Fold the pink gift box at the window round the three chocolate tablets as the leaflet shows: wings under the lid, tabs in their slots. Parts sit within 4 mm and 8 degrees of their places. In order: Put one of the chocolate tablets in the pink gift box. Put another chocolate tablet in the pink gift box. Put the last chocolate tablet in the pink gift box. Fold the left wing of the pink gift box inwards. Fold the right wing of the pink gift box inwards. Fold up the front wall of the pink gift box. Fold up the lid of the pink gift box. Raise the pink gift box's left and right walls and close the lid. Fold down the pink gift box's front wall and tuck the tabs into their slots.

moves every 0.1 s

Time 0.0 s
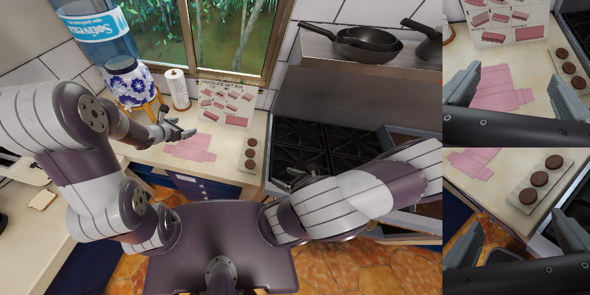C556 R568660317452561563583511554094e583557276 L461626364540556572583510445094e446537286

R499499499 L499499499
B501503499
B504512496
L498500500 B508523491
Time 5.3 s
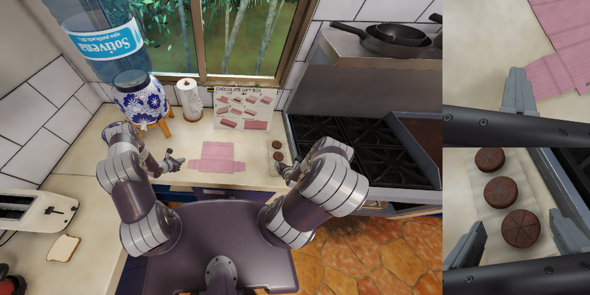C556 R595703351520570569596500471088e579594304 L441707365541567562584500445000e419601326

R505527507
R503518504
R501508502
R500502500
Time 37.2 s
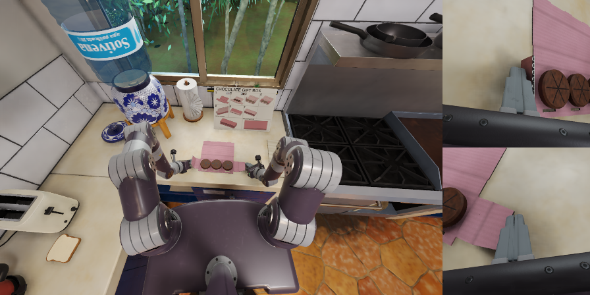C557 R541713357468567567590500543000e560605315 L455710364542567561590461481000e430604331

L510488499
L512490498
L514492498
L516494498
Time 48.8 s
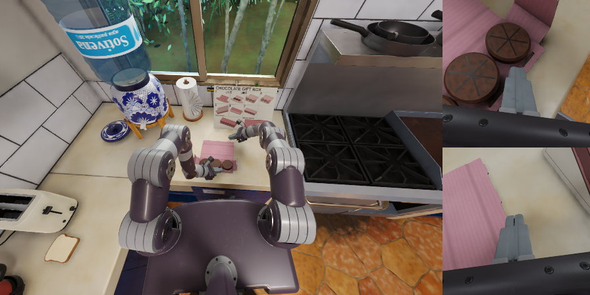C557 R515706406432569525535501594000e552619339 L500710347568566532542500409000e461604330

R485512510502492499500
R492510504
R497507500
R499505499
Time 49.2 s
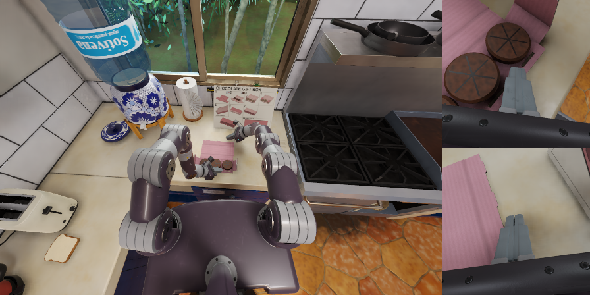C557 R512711408432570522531500595000e550629340 L500710347568566532542500409000e461604330

R500504499
R500504499
R500504499
hold
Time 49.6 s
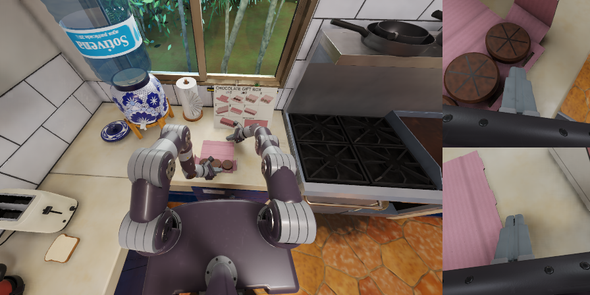C556 R513713408432569522531500595000e550632339 L500710347568566532542500409000e461604330

R499500499
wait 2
R500501499
R500502499
hold
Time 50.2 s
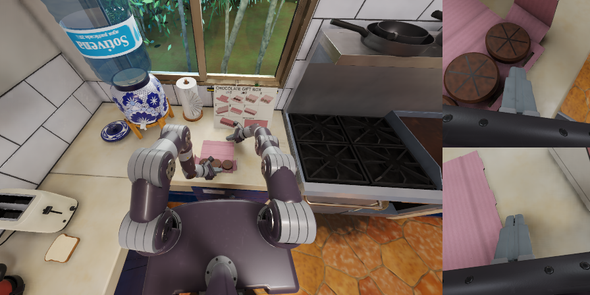C556 R512713408431569522531500595000e550632340 L500710348568566532542500409000e461604330

hold
R502501498
R503499496
R503499495
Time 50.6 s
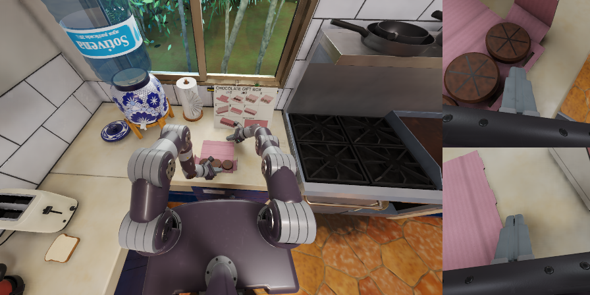C556 R513713408431569522531500595000e550631339 L500710348568566532542500409000e461604330

R502499495
R500499495
R499499495
R499497495
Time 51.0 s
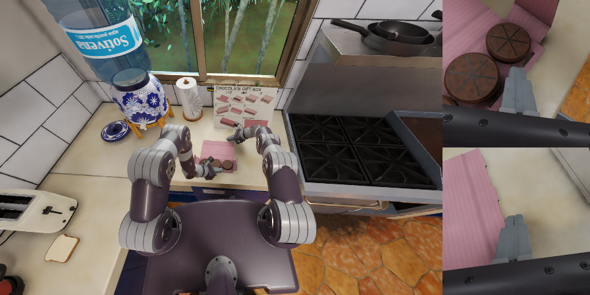C557 R513713406432569523531500595000e550629339 L500710347568566532542500409000e461604329

R499495495
R499492495
R499490496
R499488495
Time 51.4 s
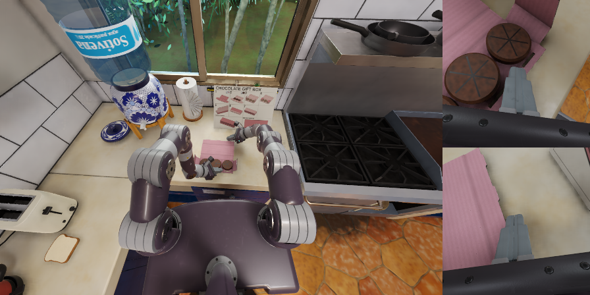C557 R513710406432569523532499595000e550625339 L500710347568566532542500409000e461604329

R499485494
R499483492
R498480490
R498478488
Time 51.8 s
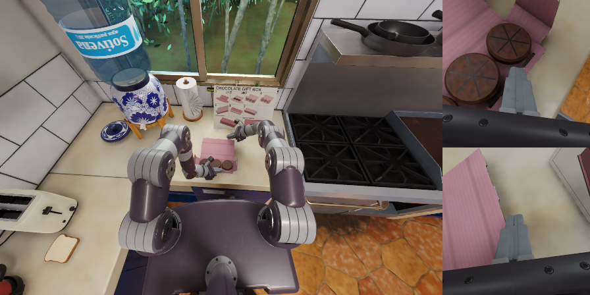C557 R513702404432569523532499595000e550616339 L500710347568566532542500409000e461604329

R498476486
R497475482
R497475478
R497477474
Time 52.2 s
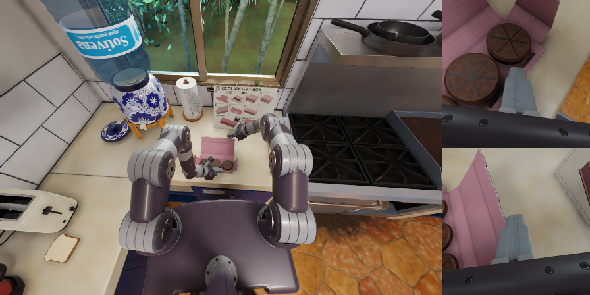C557 R513692398432569524532499595000e550602337 L500710347568566532542500409000e461604329

R496479471
R496484468
R496489465
R496495465
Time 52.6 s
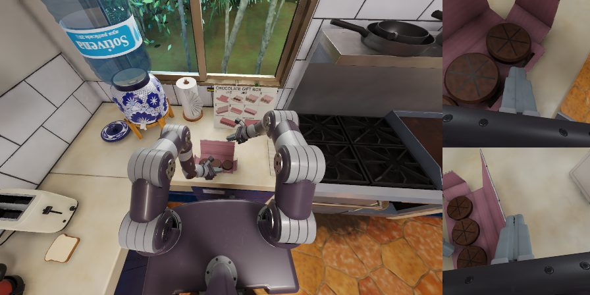C556 R512685385432569523532499595000e549589331 L500710348568566532542500409000e461604330

R497501471
R499505502
R502510535
R503521549
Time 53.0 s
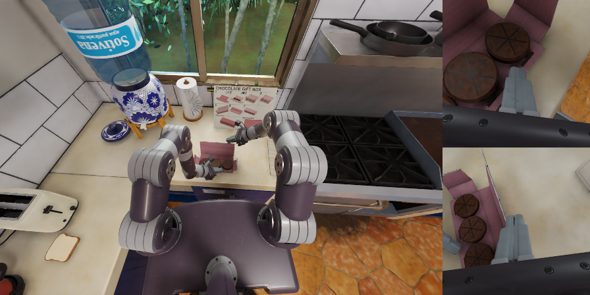C556 R512685387431569522531500595000e549591333 L500710348568566532542500409000e461604331

R503529547
R504530537
R506527528
R511526519
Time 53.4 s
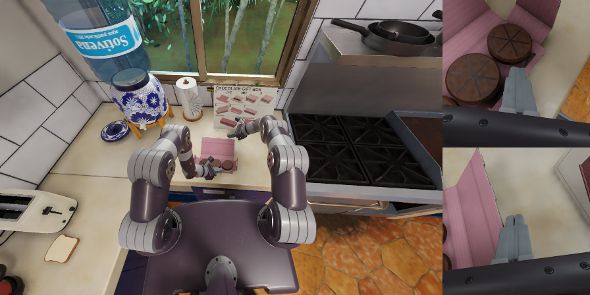C557 R514698403431569521530501595000e551611339 L500710347568566532542500409000e461604329

R516528511
R517526506
R515521504
R508512501
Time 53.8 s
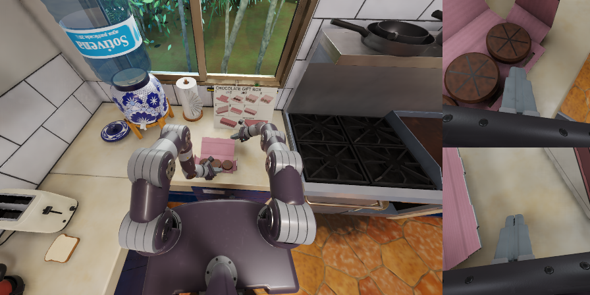C557 R520709406431569521530501595000e554626340 L500710347568566532542500409000e461604330

hold
hold
R500499500
hold
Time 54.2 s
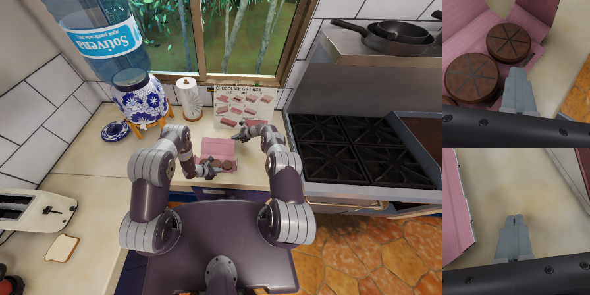C556 R521710407432569522531500595000e555627340 L500710348568566532542500409000e461604330

R500499499
hold
hold
R498503491
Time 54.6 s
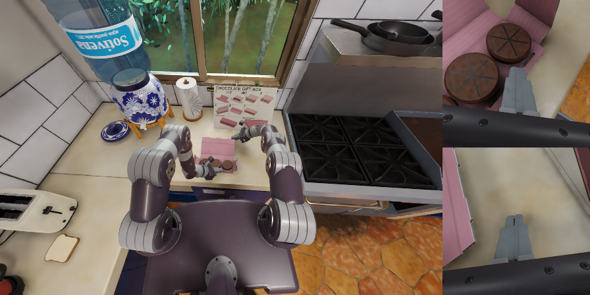C556 R521710407432569522531500595000e555627340 L500710347568566532542500409000e461604330

R497506481500501500500
R496504466
R496502453
R496501448
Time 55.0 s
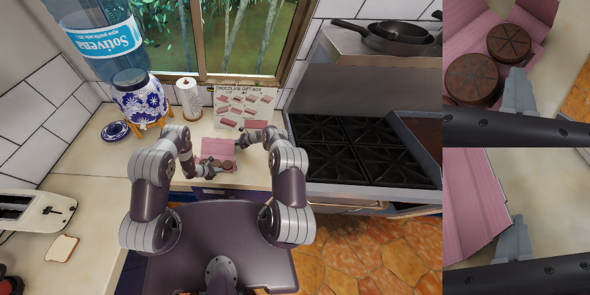C557 R520712393432569524532500595000e554618337 L500710347568566532542500409000e461604330

R495500450e499481483 Le501503499
R496500465
R497499482
R498496490
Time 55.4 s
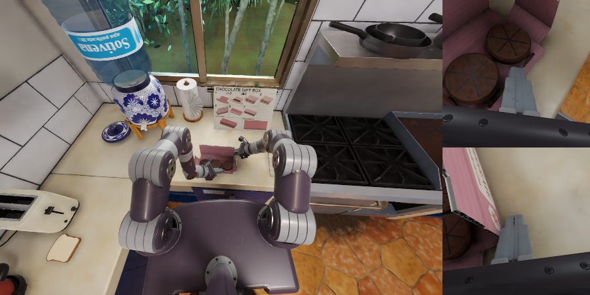C556 R519713379432569523532500595000e554613332 L500712348568566532542500409000e461606330

R498491491
R498489490
R498489490
R498491489
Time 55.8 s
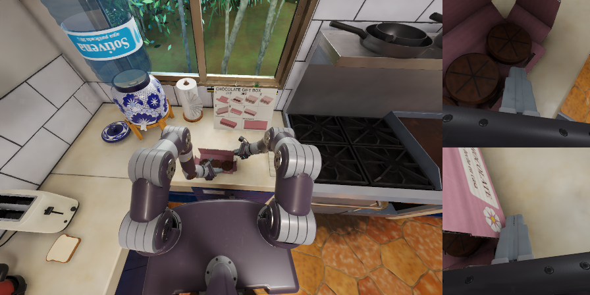C557 R518709375432569523532500595000e554608330 L500712348568566532542500409000e461606329

R498493488
R498494487
R498496486
R498498485
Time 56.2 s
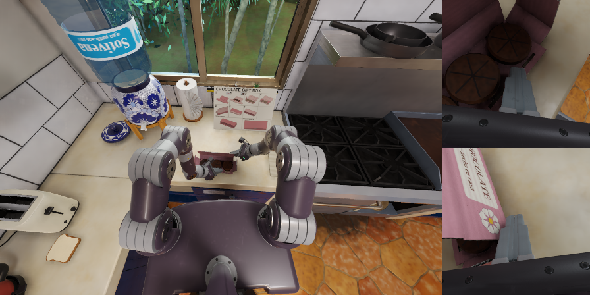C557 R518706371432569524532499595000e554604328 L500712348568566532542500409000e461606329

R498500486
hold
R499502499499500500500e500502500 Le502503504
R501503512495504501500
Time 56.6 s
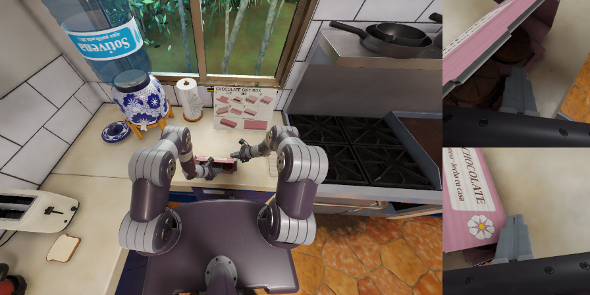C556 R518706369431569523532500595000e554603327 L500712348568566532542500409000e461606330

R503503526492508502500
R505499538489511504500
R506495542488513505506 L499502497
R504494529488514505500 L492493493497498499500
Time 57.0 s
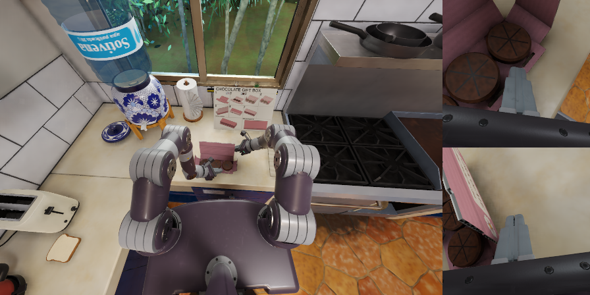C556 R520706383431569523545516588002e555608333 L500712347568566532542500409000e461606330

R502492513489514505506 L482484488494495498500
R501491503489514505500 L472483486491491496500
R501491501490514505503 L466489485489488495500
R501492501490514505500 L464492487488486494500
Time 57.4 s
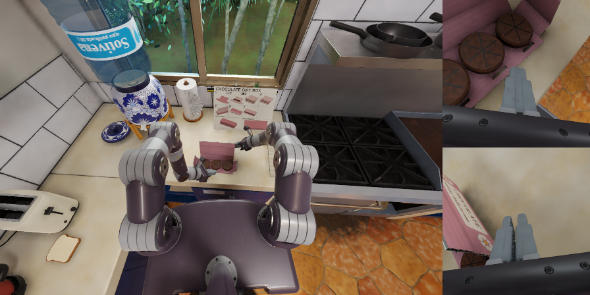C557 R520703386431568525560534572008e555606334 L489707342567567532553487416000e450600330

R501493503489514506503 L463492488487486494500
R501493503489514506500 L464493490487487493500
R501493502489514506503 L465494492487487493514
R502492502490514506500 L467495496487486493507
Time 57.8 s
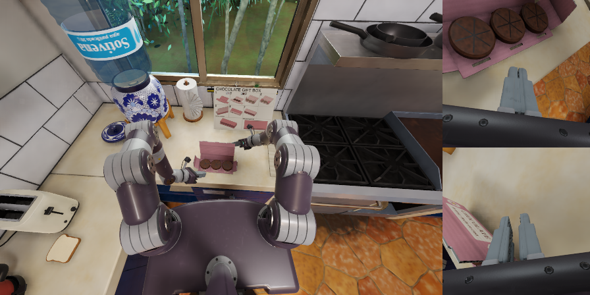C557 R521701388431566529570550551014e556604334 L474704338567566533566467433014e432598327

R502493501490513505508 L469496500488486493496
R503495500489513505500 L471497504488487493500
R503497499488513506515 L472498507488487493505
R505500497488513507500 L474499509488487493500
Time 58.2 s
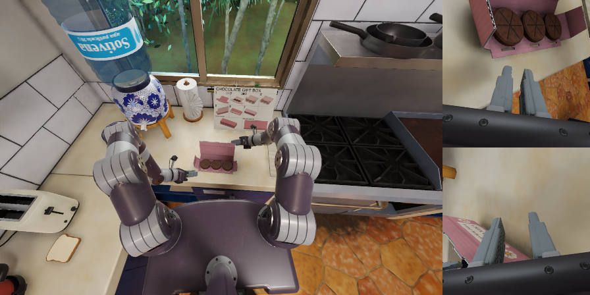C557 R522699388432566532573563527037e557601334 L461703340567565535573449454015e419597324

R506502495488512507519 L475499511488487493507
R507504494488512506500 L476498512488487493500
R508505493488512506518 L479499512488487493510
R509506492488512507500 L484499514487487493500
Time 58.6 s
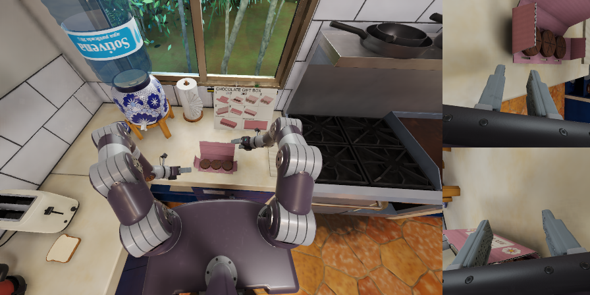C557 R525700386431565533569572501074e559602334 L451702345567564536573435480032e412597322

R508506490488511507507 L489499516487488493512
R504505482488511506500 L496500518486489493500
R501505472488512506504 L501500520486490494515
R499504466488512506500 L506500522485491494500
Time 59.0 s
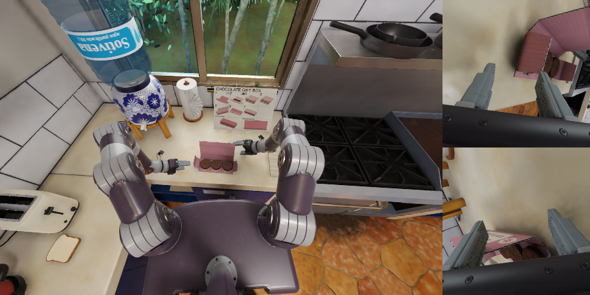C557 R527703379431564534559577475085e562602333 L448703353568565534567426507059e413598325

R498504464487511506505 L510501522485491493516
R497505464487511506500 L512501523485491493500
R498505466488511506500 L513500524485491493515
R499503479493506504500 L513500524485491493500
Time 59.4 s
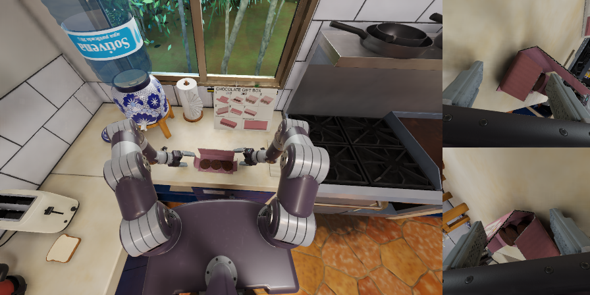C557 R526705364431564534546575452090e563600330 L453703364571565528557424532090e419600330

L512500521486492494500
R500499498 L508500513491495496500
L503499504
R500499498500500500500
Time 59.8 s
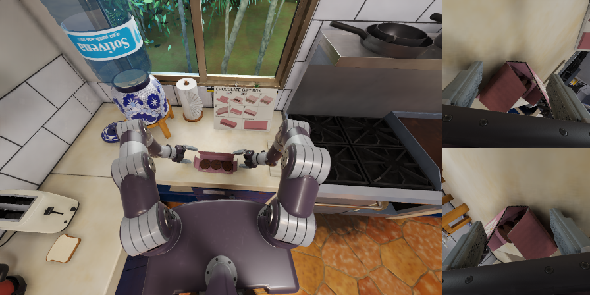C557 R526705362431564533544574450090e563600330 L456704370573564524549427547090e423603333

hold
hold
hold
R496499500 L508499498
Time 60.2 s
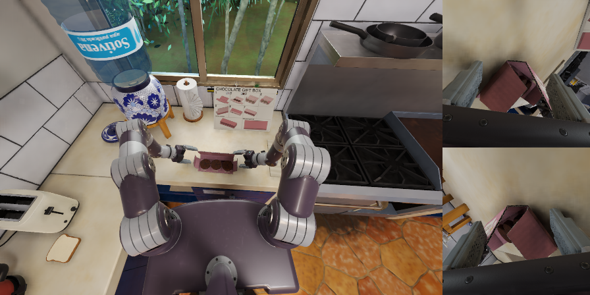C557 R526705362431564533544574450090e563600330 L456703370573564524549427547090e423603333

R492499500 L516499497
R490499499 L520499496
R491499499500500500494 L519499495501501500493
R494498499499501500500 L512498496
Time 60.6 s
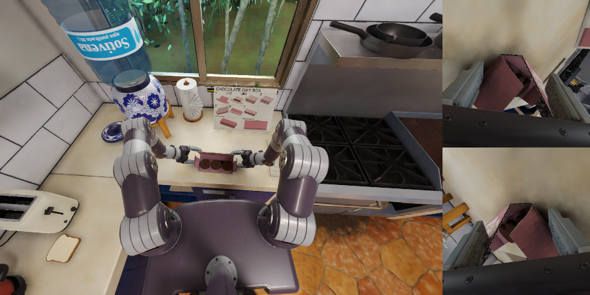C557 R522705362431564533544574449084e560600331 L464703369573564524549426546083e428602334

R496496498499503500496 L506497497501500501496
R495496498 L505497496502500501500
R495496498501501500500 L505497496503501501500
L504497497
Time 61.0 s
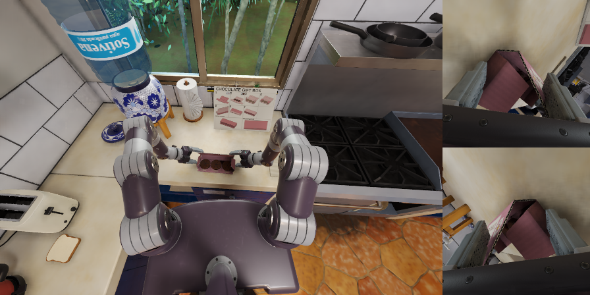C557 R520704362432564535543574448080e558599330 L466703368572565526551426544080e430600334

hold
hold
hold
hold
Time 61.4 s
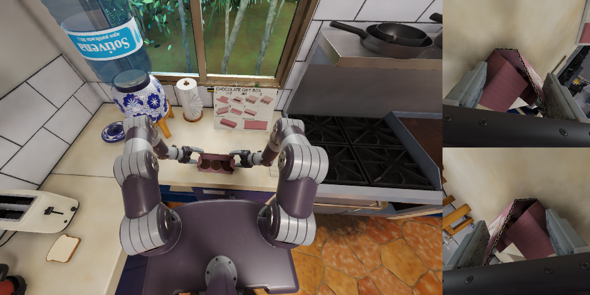C557 R520704362432564535543574448080e558598330 L466702367572565526551426543080e430599334

hold
R497499498501501500497 L501499498501499500497
R495499498502502499491 L502499498502499500491
R497500497503501498500 L501500497503500501500
R500500496504501498487 L500501496503500501488
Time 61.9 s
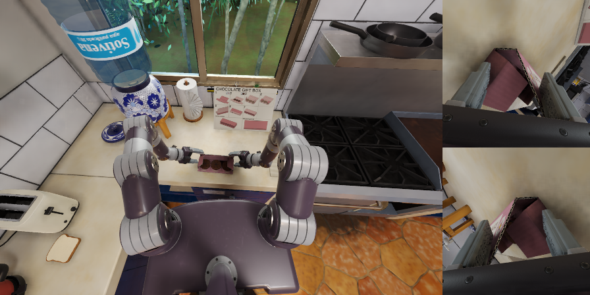C557 R519704361434565538544574449071e556598330 L467702367571564528551425542071e430599334

R503503496500505500500 L497503497500496500500
R505505497496509503489 L495505498496492498489
R505507496494511504500 L495506497493490497500
R505507496495511503491 L495507497493490497491
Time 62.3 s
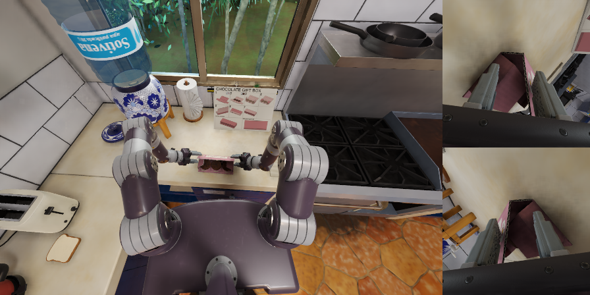C557 R520706361436564543535574442047e557600329 L465704366570564532545426550048e429601334

R504505495501505499500 L497505496501496501500
R501503495508498494500 L499503495509503505500
R500501496507496494500 L500501496508504504500
R500500497503498497500
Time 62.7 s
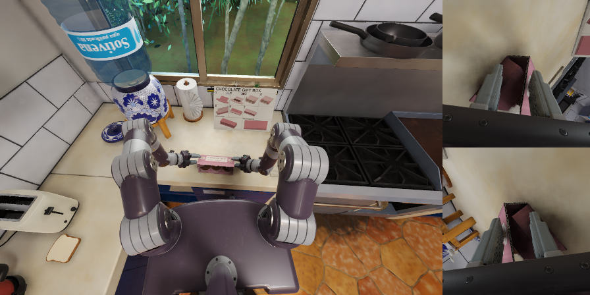C557 R521707359440564548538575446038e556601328 L464706365568564536547425546039e428602333

hold
R500500499
R500500499501499500500 L500499499501501501500
R499500498505496496500 L501499498506505503500
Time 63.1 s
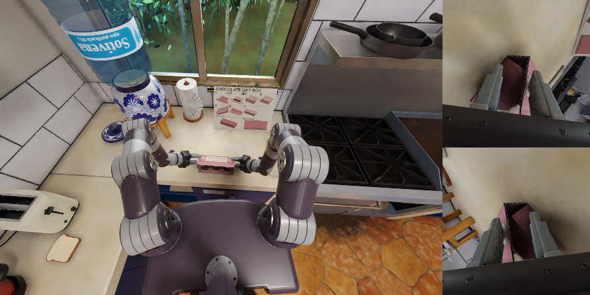C557 R521707359440564548539576447039e556602328 L464706365568564536548424545039e428602333

R498499497509491492497 L503499497510509506497
R497499497511489490500 L503499496513511507500
R497499498512488490496 L503499496513511507500
R498499497512488490500 L503499496513511507497
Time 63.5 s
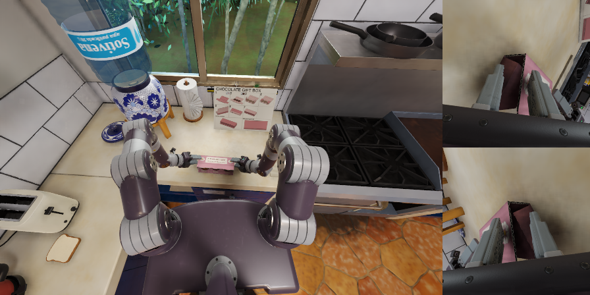C557 R520708358441564549555576466037e554601326 L465706364567564537560424523036e429602333

R498499497512489490496 L503499497513511508500
R498499496511489490500 L503499497513511508500
R498499496511489490497 L503499496513511507500
R498499497512489490500 L503499496513512507500
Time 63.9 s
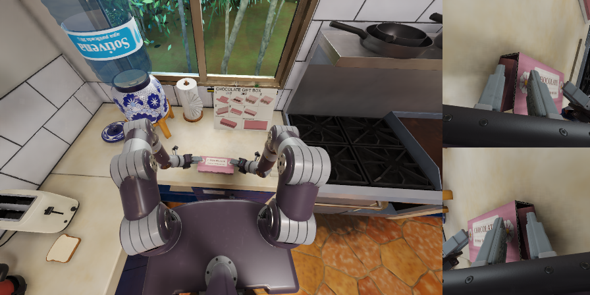C557 R520707357443565550570571489030e553601325 L466706363566564539570429498033e430601332

R498500497511489491500 L503498497512511507500
R499500498507493495500 L502499497507506504500
L501499498
hold
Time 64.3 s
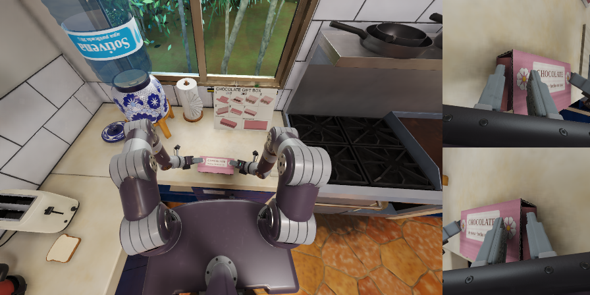C557 R519707357443564551576565504030e552601324 L467706362566564539574435483033e431601332

hold
hold
R504490499502497498516
R508483498504493496523
R504485498506489495500
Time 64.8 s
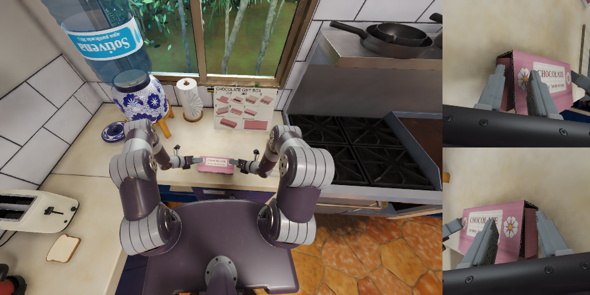C557 R521704356442564550577562510053e554598323 L467706362566564539574434483033e431601332

R497492500508485494507
R494495501509484493500 L501500499500500500497
R493496500508484493506 L501500499500500500496
R493496499508484492500
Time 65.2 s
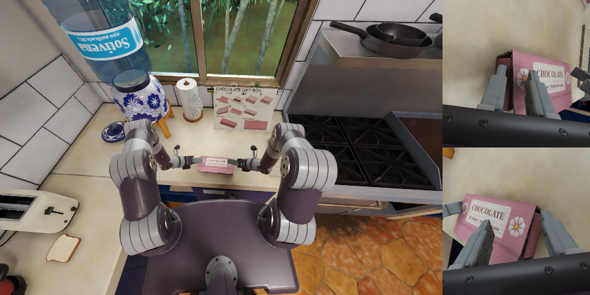C557 R519701357438564544578552535066e554595323 L467706362566564539573434483029e431601332

R494496499509484493507
R493496499509483493500
R493497499509483493506
R493497500508484494500
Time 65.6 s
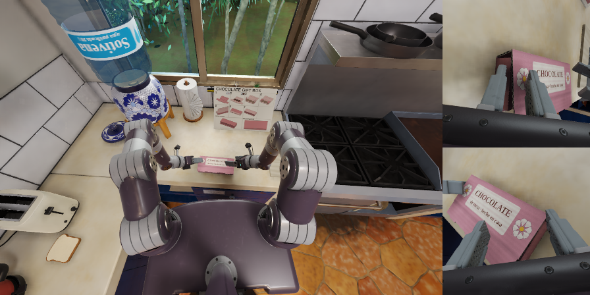C557 R516700357435566537571537560079e553594323 L467706362566564539574434483029e431601332

R492497500508484494506 L500500499500500500503
R491497500508483494500
R490498499507483494504
R488498499506482495500
